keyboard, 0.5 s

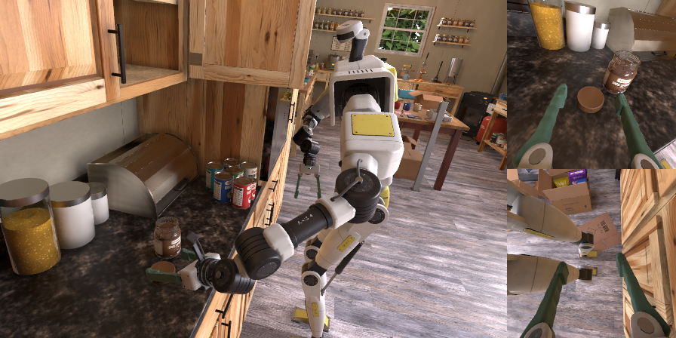R 339 750 1395, 1 85 -53, -100 4 5, 99. L -173 613 690, -71 42 57, 62 0 78, 99. Camera 1590, 4 41 91, 100 -9 0

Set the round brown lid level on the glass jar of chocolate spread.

L> a20 f30 w19
